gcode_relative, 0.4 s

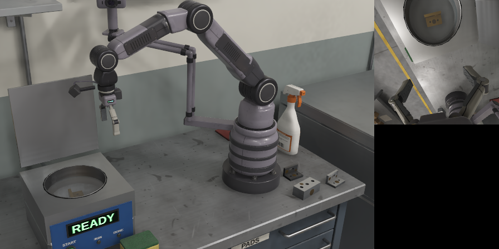R 369 -361 325, -2 2 -100, -76 -65 0, 92. Camera 1498 133 919, -88 -21 -43, -24 97 1

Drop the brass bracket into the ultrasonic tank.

G91 G1 X-11.8 Y19.7 Z9.9
